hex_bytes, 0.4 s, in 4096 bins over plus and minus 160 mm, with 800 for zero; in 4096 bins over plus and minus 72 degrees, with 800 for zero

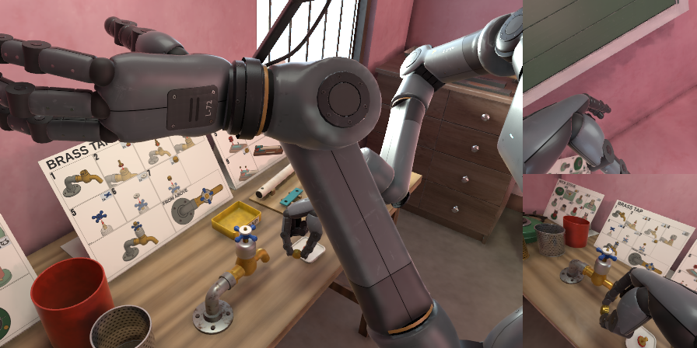R 78 611 642, -12 95 -29, -88 3 47, 5, tips 17 30 123, 25 58 125, 6 45 63, -14 43 57. L -157 96 332, -86 -17 49, 49 2 87, 96, tips 17 13 122, 29 -106 123, 6 -107 125, -18 -107 121. Base. Camera 721, 0 55 84, 100 0 0

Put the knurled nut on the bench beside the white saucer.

69A7F1B698297FD784FFF800800800800800800800800800800800800800800800800800800000800800800800800800800800800800800800800800800
